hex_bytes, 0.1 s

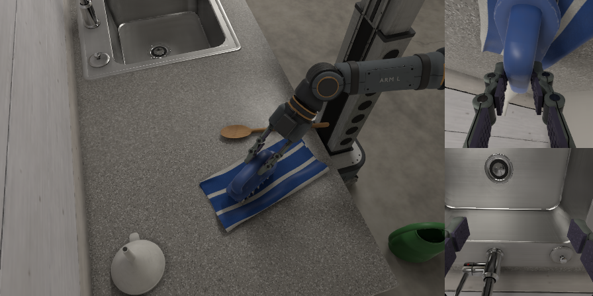R -238 605 1007, 0 100 0, 28 0 -96, 106. L 80 682 409, -54 75 -37, 73 20 -66, 25. Camera 765, 0 84 55, 100 0 0

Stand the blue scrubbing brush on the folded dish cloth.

80080080080080080000080A800809800800800FFF
